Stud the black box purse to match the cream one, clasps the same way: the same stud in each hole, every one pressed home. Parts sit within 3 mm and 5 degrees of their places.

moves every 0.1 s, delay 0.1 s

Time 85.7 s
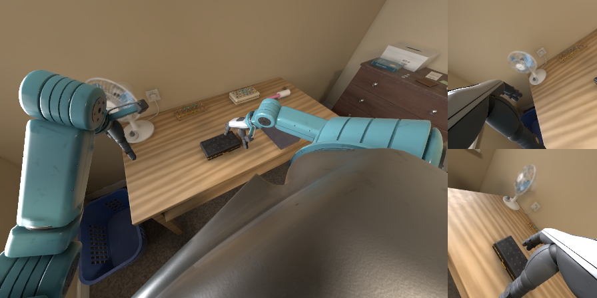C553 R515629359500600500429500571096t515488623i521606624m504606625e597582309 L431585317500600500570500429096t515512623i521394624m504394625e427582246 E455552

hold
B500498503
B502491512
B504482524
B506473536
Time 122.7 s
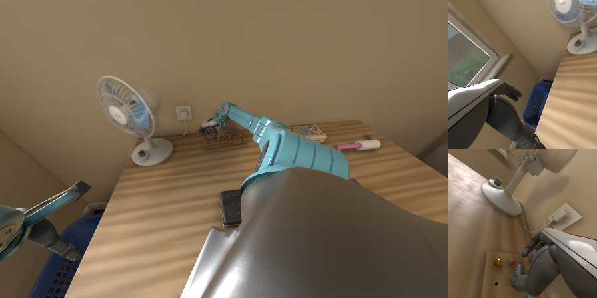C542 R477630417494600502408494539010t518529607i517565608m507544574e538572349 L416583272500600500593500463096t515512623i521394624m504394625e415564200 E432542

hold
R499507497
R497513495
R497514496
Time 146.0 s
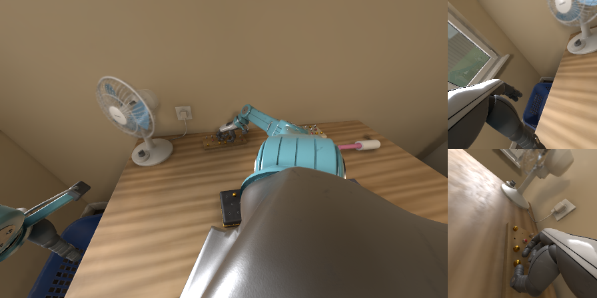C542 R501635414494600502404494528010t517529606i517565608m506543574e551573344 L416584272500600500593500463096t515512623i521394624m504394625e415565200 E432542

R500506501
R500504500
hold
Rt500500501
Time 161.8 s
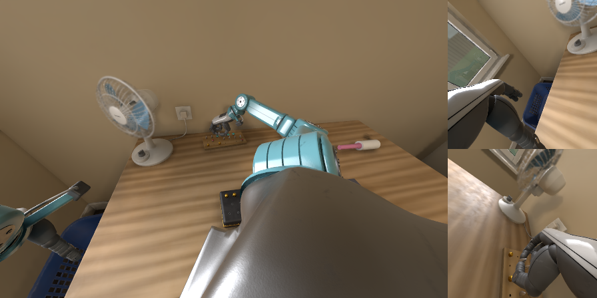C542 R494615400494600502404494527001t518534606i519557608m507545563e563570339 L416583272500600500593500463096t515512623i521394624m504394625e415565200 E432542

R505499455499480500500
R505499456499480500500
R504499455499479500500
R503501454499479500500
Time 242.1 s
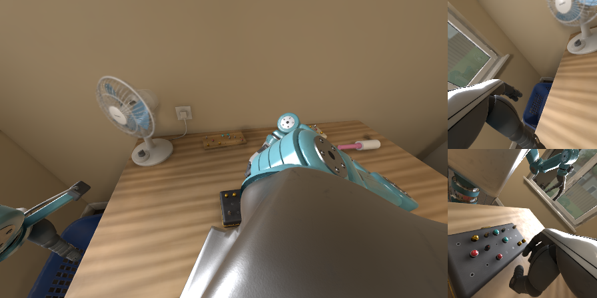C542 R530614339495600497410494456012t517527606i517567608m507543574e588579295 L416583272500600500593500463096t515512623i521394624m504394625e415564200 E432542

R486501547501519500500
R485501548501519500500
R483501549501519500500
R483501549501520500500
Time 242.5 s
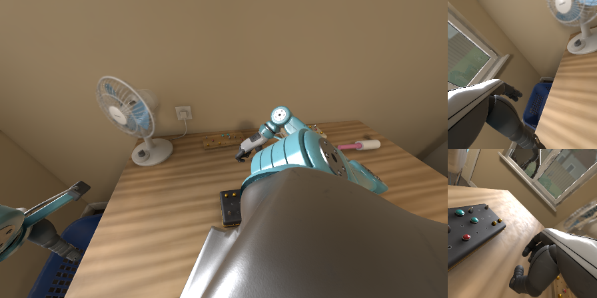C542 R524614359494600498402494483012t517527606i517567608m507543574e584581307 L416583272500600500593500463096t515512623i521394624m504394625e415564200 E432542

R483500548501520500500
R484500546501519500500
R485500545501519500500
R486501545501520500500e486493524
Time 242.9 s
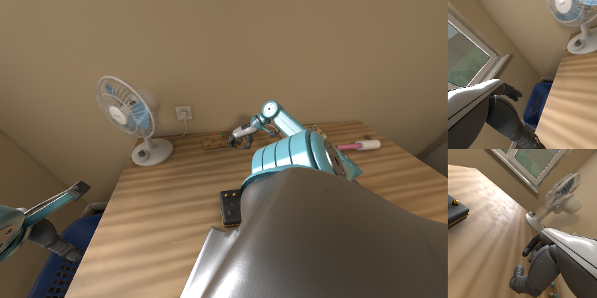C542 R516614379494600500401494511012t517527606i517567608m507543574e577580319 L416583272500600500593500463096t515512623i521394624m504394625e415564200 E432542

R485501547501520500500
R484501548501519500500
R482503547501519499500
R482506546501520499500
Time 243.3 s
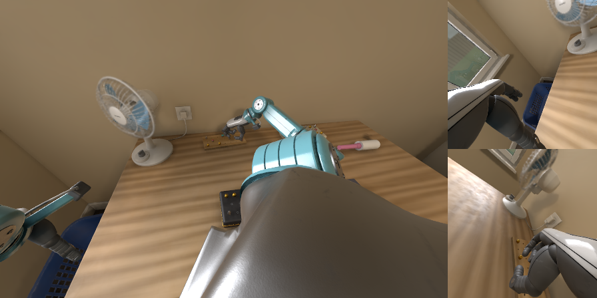C542 R510615398494600501408494538012t517527606i517567608m507543574e570577330 L416584272500600500593500463096t515512623i521394624m504394625e415565200 E432542

R484509545501520500500
R487514542501519500500
R488520537501519500500
R490524531502519499500
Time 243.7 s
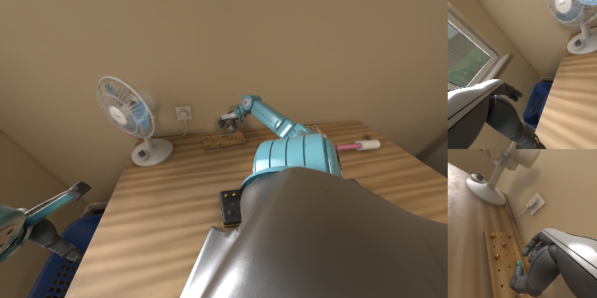C542 R503618417495600502422495562012t517527606i517567608m507543574e559573340 L416584272500600500593500463096t515512623i521394624m504394625e415565200 E432542

R492524524502519499500
R494521518501517500500
R495517512501514500500
R497512507501509500500
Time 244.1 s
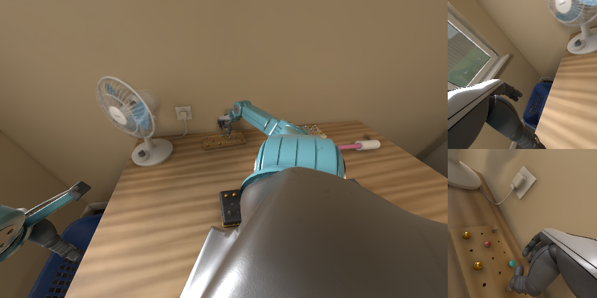C542 R500627428496600504441494581012t517527606i517567608m507543574e550573345 L416584272500600500593500463096t515512623i521394624m504394625e415565200 E432542

R498506503
hold
hold
hold
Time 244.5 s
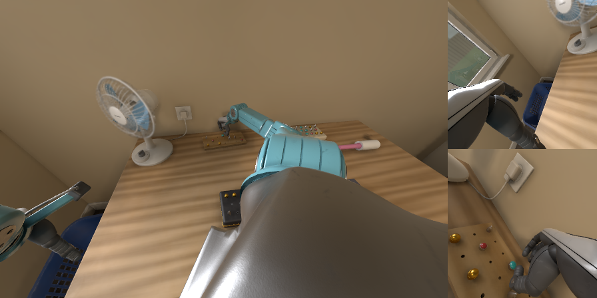C542 R499630430497600505448494585012t517527606i517567608m507543574e547575345 L416584272500600500593500463096t515512623i521394624m504394625e415565200 E432542

hold
hold
R501500500
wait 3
R498507499
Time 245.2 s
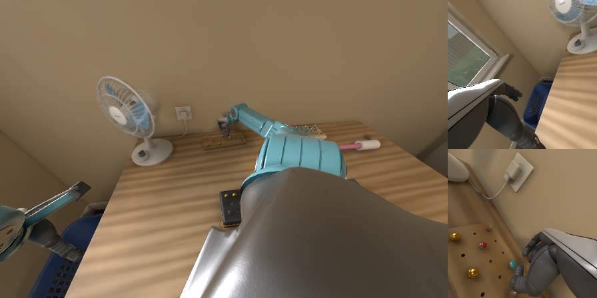C542 R499630430497600505448494585012t517527606i517567608m507543574e548575345 L416584272500600500593500463096t515512623i521394624m504394625e415565200 E432542

R497514499
R497516499
R499512500
R500509499
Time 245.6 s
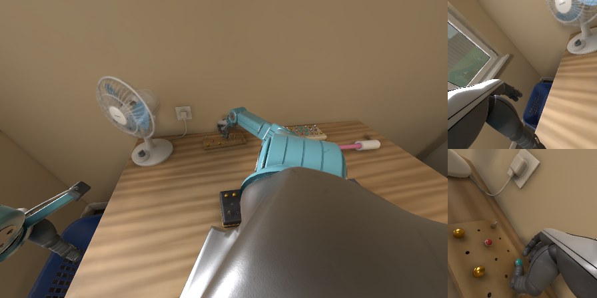C542 R498635430497600505448494585012t517527606i517567608m507543574e546576344 L416584272500600500593500463096t515512623i521394624m504394625e415565200 E432542

R501506499
hold
R500501500
R500501500
hold
Rt500499501
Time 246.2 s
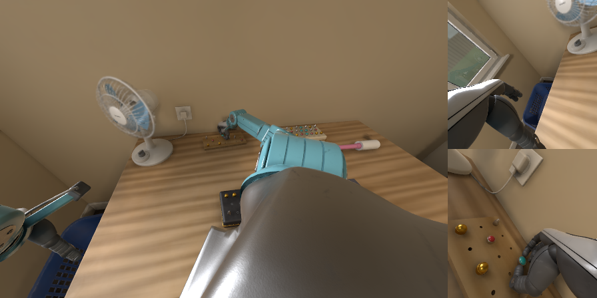C542 R498637430497600505448494585012t517528606i517567608m507543574e545578344 L416584272500600500593500463096t515512623i521394624m504394625e415565200 E432542

Rt500504500i500495500
hold
Rt500504500i500495500
Ri500495500
Rt500502500i500495500
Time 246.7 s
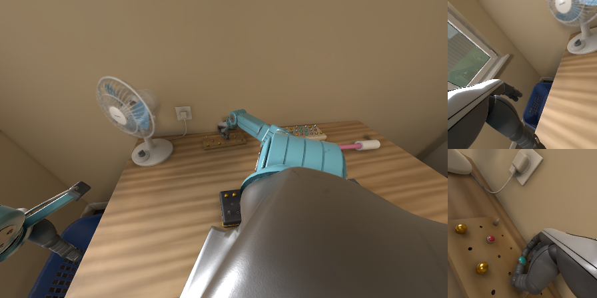C542 R498637430497600505448494585006t517531606i518562608m507543574e545578344 L416584272500600500593500463096t515512623i521394624m504394625e415565200 E432542

Rt500499500i500499499
Rt501501499i501498498m500500498
Rt501503498i501496497m500500497
R500498500m500500497
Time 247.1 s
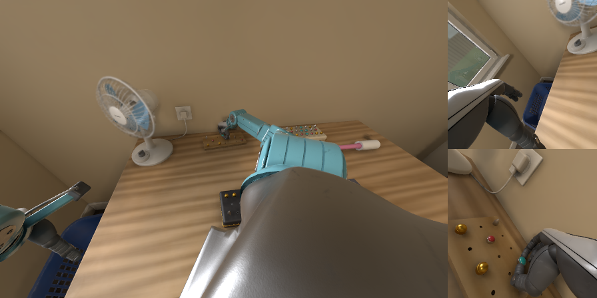C542 R498637430497600505448494585006t518531606i518561607m507543573e545578344 L416584272500600500593500463096t515512623i521394624m504394625e415565200 E432542

R500493499t500505499i501494498m500500497
R500486500m500500497
R500480501m500500497
R501474500500498500500m500500497
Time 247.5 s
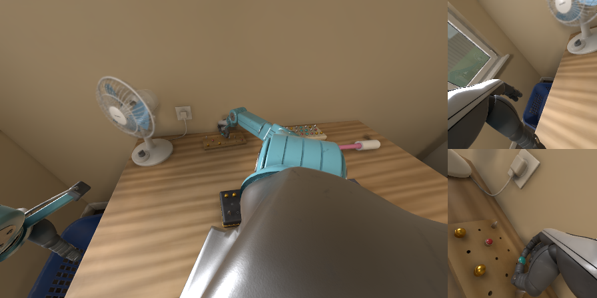C542 R498634429497600505448494585005t518532606i518560608m507543569e546577344 L416584272500600500593500463096t515512623i521394624m504394625e415565200 E432542

R502468496500494500500
R504467487499488500500m500500497
R506469476499484500500
R508476466500482500500
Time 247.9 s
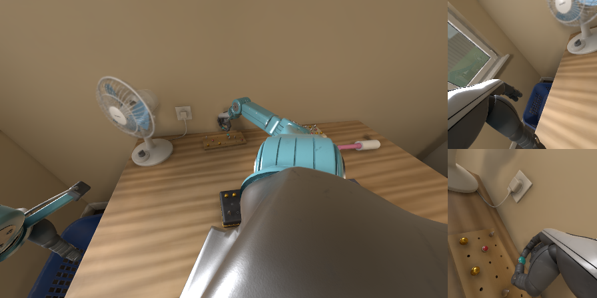C542 R499621426496600505438494578004t518532606i518560608m507543565e552572344 L416584272500600500593500463096t515512623i521394624m504394625e415565200 E432542

R511485458500481500500t501505497m500501498
R513492454499481500500
R513497453499481500500
R513500453499481500500
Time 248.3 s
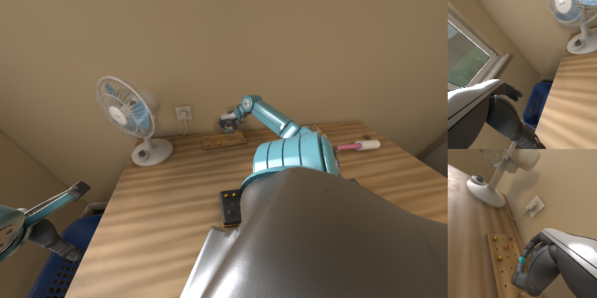C542 R504615409495600504420494559005t518532606i518560608m507544563e564574336 L416584272500600500593500463096t515512623i521394624m504394625e415565200 E432542

R513501454499481500500
R513500455499481500500
R513499455499481500500
R514499454499481500500
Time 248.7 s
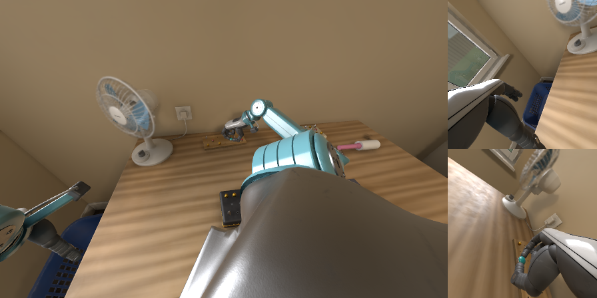C542 R509614389494600503407494535005t518532606i518560608m507544563e573579325 L416584272500600500593500463096t515512623i521394624m504394625e415565200 E432542

R513499454499481500500
R513500454499481500500
R513502454499481500500
R513503455499481500500e514498476
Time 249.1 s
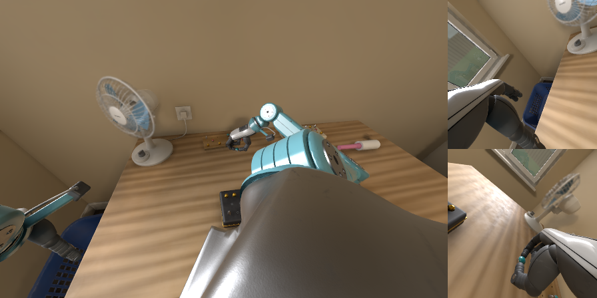C542 R515614370494600502401494509005t518532606i518560608m507544563e580580314 L416584272500600500593500463096t515512623i521394624m504394625e415565200 E432542

R512503455499481500500
R512502455499481500500
R512502454498481500500
R513503453498481500500
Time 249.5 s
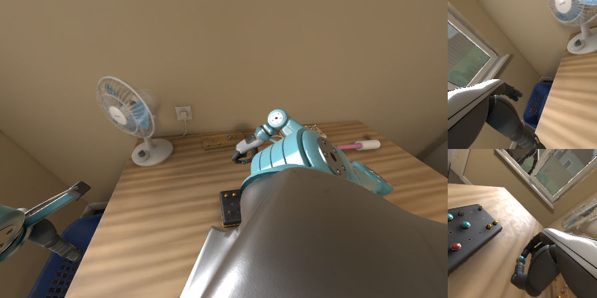C542 R520614352494600500402495482005t518532606i518560608m507544563e585580304 L416584272500600500593500463096t515512623i521394624m504394625e415565200 E432542

R513505454499481500500
R512507456499481500500
R510509459499481500500
R508510464499481501500
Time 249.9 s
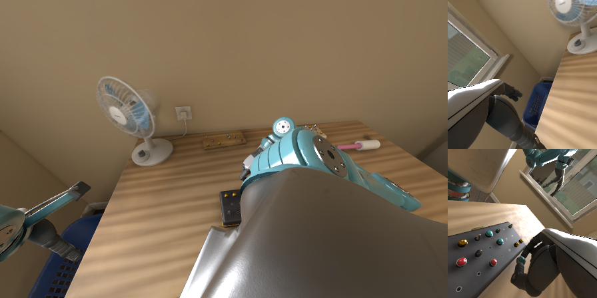C542 R526616333495600498410495456005t518532606i518560608m507544563e589578293 L416584272500600500593500463096t515512623i521394624m504394625e415565200 E432542

R507511471499481500500
R506510477499483500500
R504508482499487500500
R502505488499492500500
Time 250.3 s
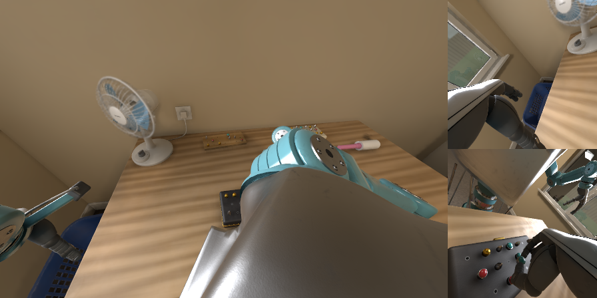C542 R529621321495600496425494435005t518532606i518560608m507544563e591577288 L416584272500600500593500463096t515512623i521394624m504394625e415565200 E432542

hold
R500500499500499500500
hold
hold
R500504500
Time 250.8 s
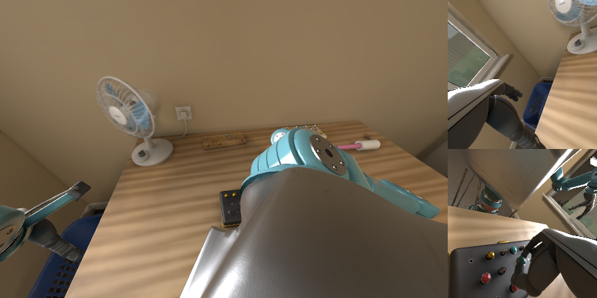C542 R529621319496600496428494431005t518532606i518560608m507544563e591576287 L416584272500600500593500463096t515512623i521394624m504394625e415565200 E432542

R499507499
R499508499
R500506499
R500505500
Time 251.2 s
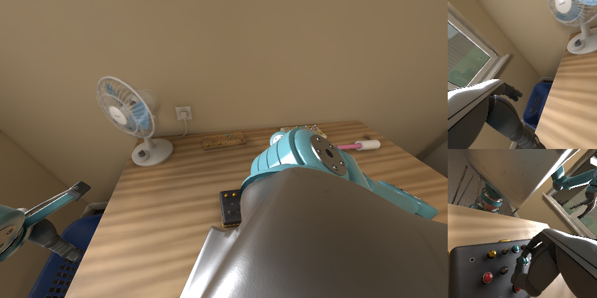C542 R529624319496600496428494431005t518532606i518560608m507544563e591577287 L416584272500600500593500463096t515512623i521394624m504394625e415565200 E432542

R500504500
hold
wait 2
R500501501
R501503501
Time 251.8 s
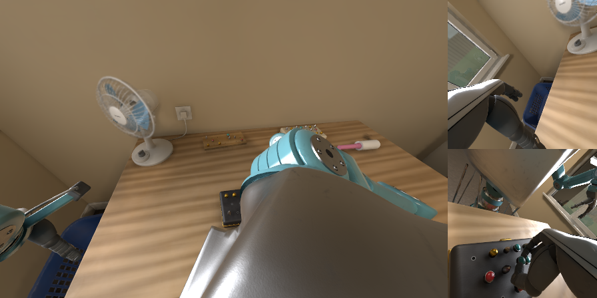C542 R529625319496600496428494431005t518532606i518560608m507544563e590578287 L416584272500600500593500463096t515512623i521394624m504394625e415565200 E432542

R501504501
R500504500
hold
hold
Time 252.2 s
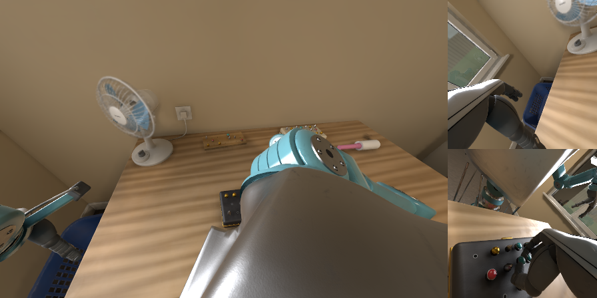C542 R529627319496600496428494431005t518532606i518560608m507544563e590578287 L416584272500600500593500463096t515512623i521394624m504394625e415565200 E432542

hold
R500504500
R500507500
R500506500
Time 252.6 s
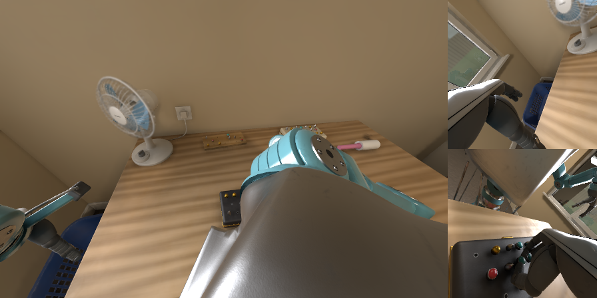C542 R529628319496600496428494431005t518532606i518560608m507544563e590578287 L416584272500600500593500463096t515512623i521394624m504394625e415565200 E432542

hold
R500500500
R500497500t500504498
R500497500
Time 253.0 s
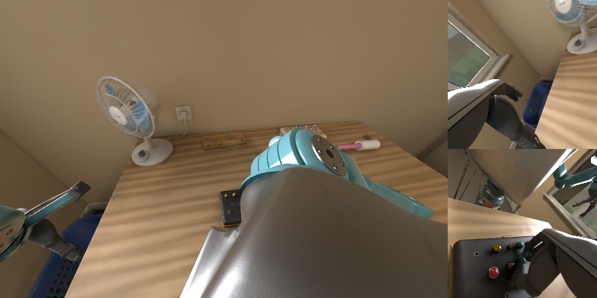C542 R529628319496600495428494431005t518533606i518561608m507544563e590579287 L416584272500600500593500463096t515512623i521394624m504394625e415565200 E432542

hold
R500498500
hold
hold
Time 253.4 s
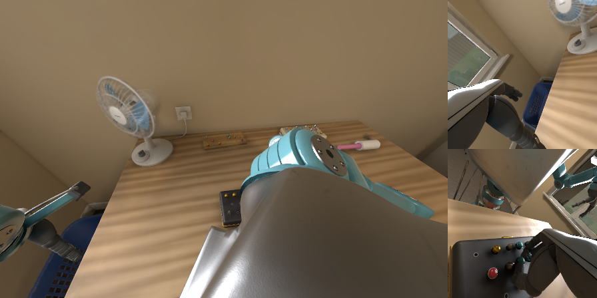C542 R529628319496600496428494431005t518533606i518560608m507544563e590578287 L416584272500600500593500463096t515512623i521394624m504394625e415565200 E432542

Rt499502499i500497499
Rt500500499i500500501
Rt500499500i500501500
Rt500498500i500502499
Rt500497501i500503499
Rt500497500
Rt500499500i500502500m500499504
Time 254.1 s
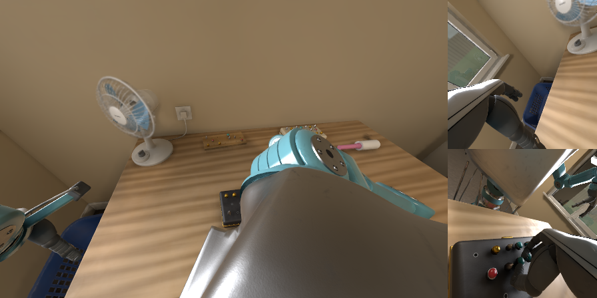C542 R529627319496600496428494431009t518530606i518563608m507544563e590578287 L416584272500600500593500463096t515512623i521394624m504394625e415565200 E432542

Rm500499507
R499497499m500499507
R499490499i499500500m499500506
R500483501500502500500m499500504
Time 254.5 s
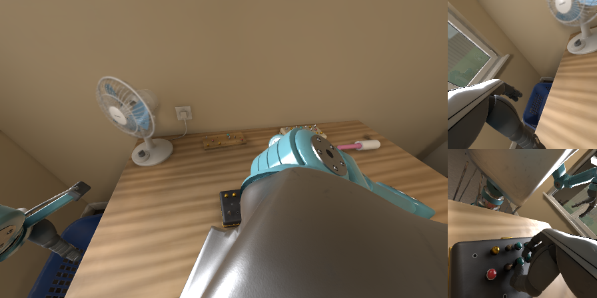C542 R529626319496600496428494431009t518529606i518565608m507543570e590578287 L416584272500600500593500463096t515512623i521394624m504394625e415565200 E432542

R500477506500506500500
R498476517500511500500m500500502
R495480531500514500500
R491486543500516500500
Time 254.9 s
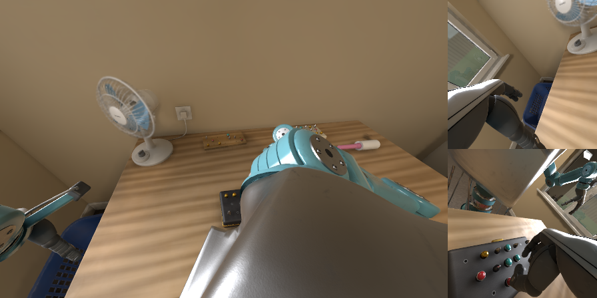C542 R528617324495600496421494439009t518529606i517565608m506543574e591576288 L416584272500600500593500463096t515512623i521394624m504394625e415565200 E432542

R489492550500517500500
R489497554500517500500
R491500555500517500500
R491501555501517500500
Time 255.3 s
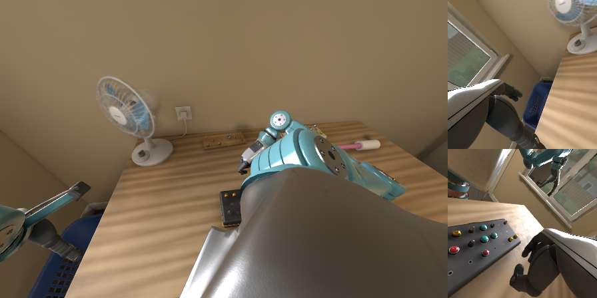C542 R524614345494600497409494460009t518529606i517565608m506543574e588577301 L416584272500600500593500463096t515512623i521394624m504394625e415565200 E432542

R491502554501517500500
R491502553501517500500
R490500553501517499500
R490500553501517499500
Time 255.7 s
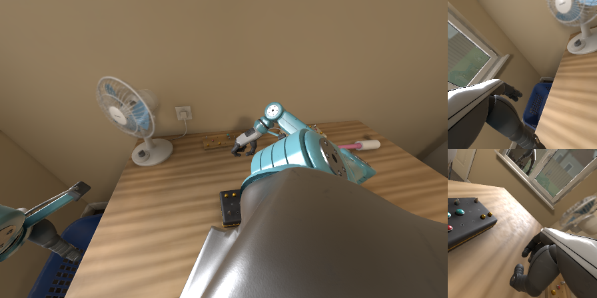C542 R520615367494600498402493483009t518529606i517565608m506543574e582578314 L416584272500600500593500463096t515512623i521394624m504394625e415565200 E432542

R489501553501517500500
R490502552501517500500
R491501551501518499500
R491503551501518499500e481489527
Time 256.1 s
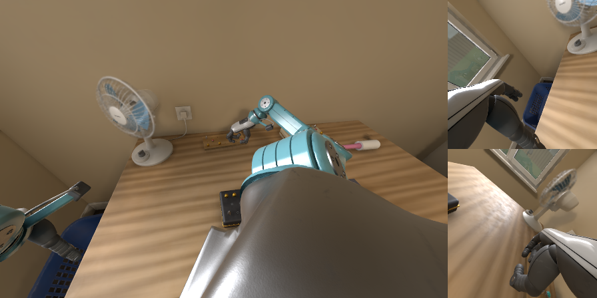C542 R515615389494600499401494508009t518529606i517565608m506543574e574576327 L416584272500600500593500463096t515512623i521394624m504394625e415565200 E432542

R491508552501517500500e478488527
R492516550501517500500
R492523546502517500500
R494527539502517499500
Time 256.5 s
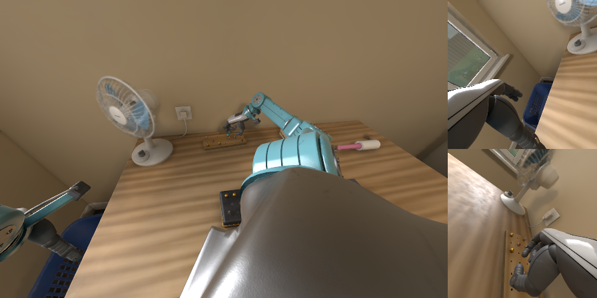C542 R511619410494600500406494532009t518529606i517565608m506543574e565571338 L416584272500600500593500463096t515512623i521394624m504394625e415564200 E432542

R495526531501517499500
R497523522501515499500
R498519515501512499500
R499514509501508500500
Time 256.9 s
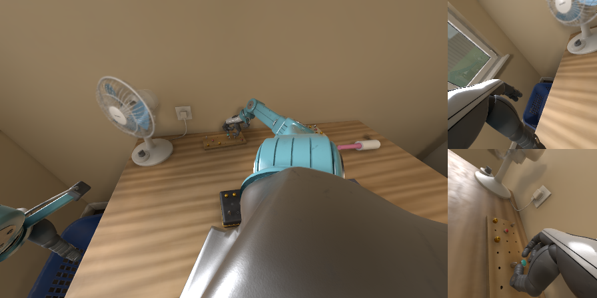C542 R509628422495600502415494553009t518529606i517565608m506543574e555571344 L416584272500600500593500463096t515512623i521394624m504394625e415565200 E432542

hold
hold
hold
R497507500
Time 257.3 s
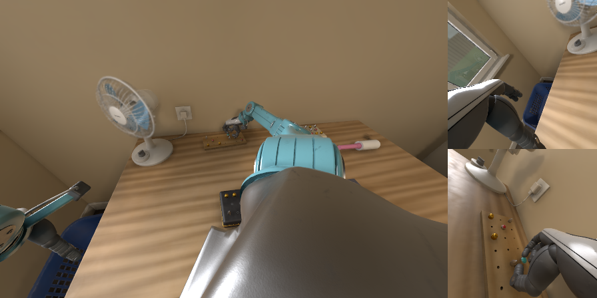C542 R509631424495600503418494557009t518529606i517565608m506543574e553572344 L416584272500600500593500463096t515512623i521394624m504394625e415565200 E432542

R494513500
R495515499
R498513498
R500510499
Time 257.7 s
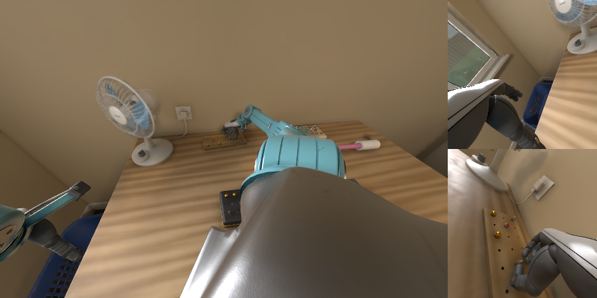C542 R508635424495600503418494557009t518529606i517565608m506543574e550574344 L416584272500600500593500463096t515512623i521394624m504394625e415565200 E432542

R501506500
R501503501
hold
Rt499499501
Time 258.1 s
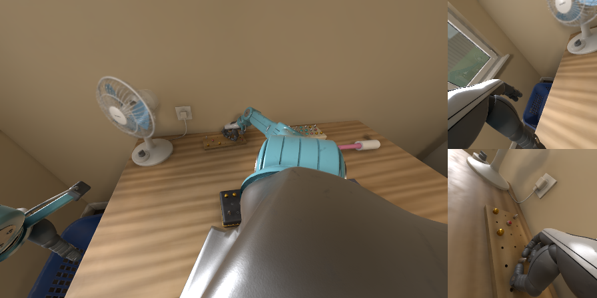C542 R508637424495600503418494557009t518530606i517565608m506543574e549575344 L416584272500600500593500463096t515512623i521394624m504394625e415565200 E432542

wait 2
Rt499504501i500495500
Ri501495500
Ri501495500
R500502500t500502500i501495500
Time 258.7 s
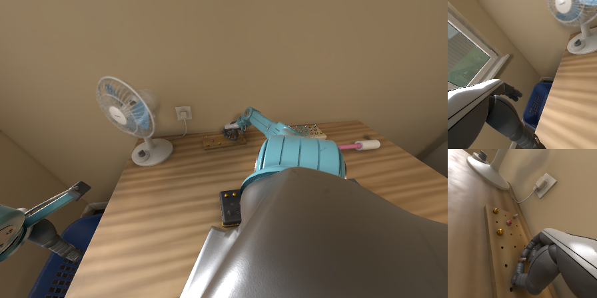C542 R508637424495600503418494557004t517533606i518561608m506543574e549575344 L416584272500600500593500463096t515512623i521394624m504394625e415565200 E432542

Rt500502500i500495500
Rt500502500i500497500
R500499500t500499500i500499499
R500495500t501502498i501497497m500500498
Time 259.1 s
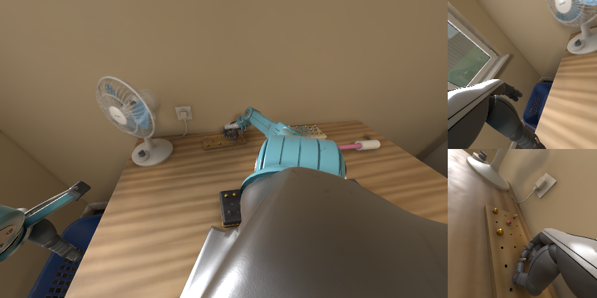C542 R508637424495600503418494557001t517534606i518557608m506543574e549575344 L416584272500600500593500463096t515512623i521394624m504394625e415565200 E432542

R500487501t501504497i501495496m500500497
R499479501i501496498m500500497
R500472498500497500500t501504498i501495498m500500497
R502466493500493500500m500500497
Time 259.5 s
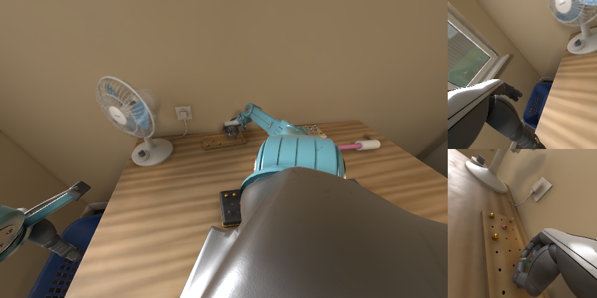C542 R508631424495600503418494556001t518534605i519557607m506543571e551573344 L416584272500600500593500463096t515512623i521394624m504394625e415565200 E432542

R505465485500488500500t500504499m500500497
R508469475499484500500i501494498m500500497
R512477465499482500500
R516487458499481500500m500500497
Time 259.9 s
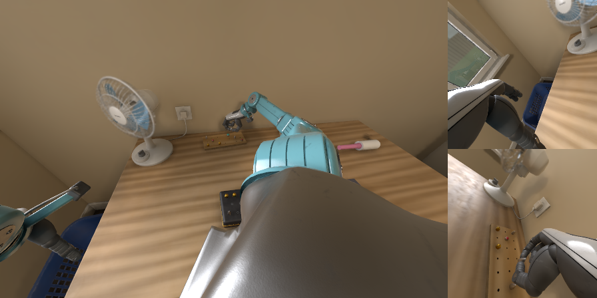C542 R510617416495600503409494540000t518534606i519557608m506543567e559569342 L416584272500600500593500463096t515512623i521394624m504394625e415565200 E432542

R519495455500481500500e527508477
R519499454499481500500
R518500454499481500500m500501498
R516499453499481500500
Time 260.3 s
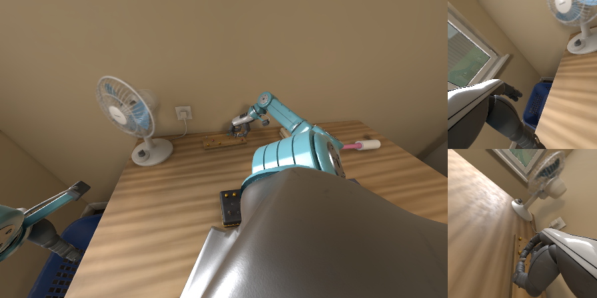C542 R518615398494600502401494514000t518534606i519556608m506543565e570572333 L416583272500600500593500463096t515512623i521394624m504394625e415564200 E432542

R515500453499481500500
R514501454499481500500
R514502455499481500500
R515501455499481501500
